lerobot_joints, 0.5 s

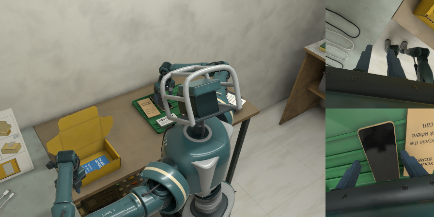R joints 97 77 -114 86 -88 72 36, 433 -505 46, 2 -2 -100, 45 89 0, 83. L joints 98 67 -98 118 -88 88 -136, 393 287 133, 0 0 -100, -13 -99 0, 32. Torso joints 379. Base. Camera -241 811 1274, 34 -67 -66, -87 -49 5
{"right_j1.pos": 97.3, "right_j2.pos": 76.7, "right_j3.pos": -113.6, "right_j4.pos": 86.3, "right_j5.pos": -88.3, "right_j6.pos": 72.5, "right_j7.pos": 35.9, "right_grip.pos": 75, "left_j1.pos": 97.7, "left_j2.pos": 67.0, "left_j3.pos": -97.6, "left_j4.pos": 118.1, "left_j5.pos": -87.8, "left_j6.pos": 88.2, "left_j7.pos": -136.3, "left_grip.pos": 29, "t1.pos": 379.0, "forward.pos": 0.0, "left.pos": 0.0, "turn_left.pos": 0.0}

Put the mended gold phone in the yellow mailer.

{"right_j1.pos": 93.2, "right_j2.pos": 74.3, "right_j3.pos": -114.4, "right_j4.pos": 83.1, "right_j5.pos": -86.5, "right_j6.pos": 69.3, "right_j7.pos": 34.9, "right_grip.pos": 73, "left_j1.pos": 97.6, "left_j2.pos": 67.0, "left_j3.pos": -97.6, "left_j4.pos": 118.1, "left_j5.pos": -87.8, "left_j6.pos": 88.1, "left_j7.pos": -136.4, "left_grip.pos": 29, "t1.pos": 379.8, "forward.pos": 0.0, "left.pos": 0.3, "turn_left.pos": 0.0}
